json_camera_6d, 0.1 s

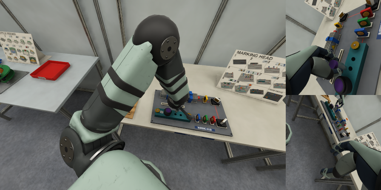R 543 434 256, 0 62 79, -25 -76 60, 51, tips 12 8 104, 20 71 105, 5 71 105, -8 34 56. L 212 81 623, 0 61 79, -65 60 -47, 17, tips 13 -23 104, 20 -52 105, 5 -53 106, -8 -36 46. Base. Head 40 52. Camera 654, 0 -62 -78
{"right": {"position": [0.543, 0.434, 0.256], "rotation": [-0.967, 0.203, -0.155, -0.255, -0.759, 0.599], "gripper": 0.051, "thumb": [0.012, 0.008, 0.104], "index": [0.020, 0.071, 0.105], "middle": [0.005, 0.071, 0.105], "ring": [-0.008, 0.034, 0.056]}, "left": {"position": [0.212, 0.081, 0.623], "rotation": [0.763, 0.511, -0.395, -0.646, 0.601, -0.471], "gripper": 0.017, "thumb": [0.013, -0.023, 0.104], "index": [0.020, -0.052, 0.105], "middle": [0.005, -0.053, 0.106], "ring": [-0.008, -0.036, 0.046]}, "base": [0.000, 0.000, 0.000], "head": [0.700, 0.901]}

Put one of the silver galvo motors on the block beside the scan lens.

{"right": {"position": [0.543, 0.433, 0.256], "rotation": [-0.967, 0.203, -0.155, -0.255, -0.758, 0.600], "gripper": 0.051, "thumb": [0.012, 0.007, 0.105], "index": [0.020, 0.071, 0.105], "middle": [0.005, 0.071, 0.105], "ring": [-0.008, 0.034, 0.056]}, "left": {"position": [0.213, 0.093, 0.634], "rotation": [0.763, 0.509, -0.398, -0.646, 0.603, -0.468], "gripper": 0.003, "thumb": [0.013, -0.034, 0.101], "index": [0.019, -0.046, 0.103], "middle": [0.005, -0.048, 0.103], "ring": [-0.008, -0.036, 0.047]}, "base": [0.000, 0.000, 0.000], "head": [0.700, 0.901]}
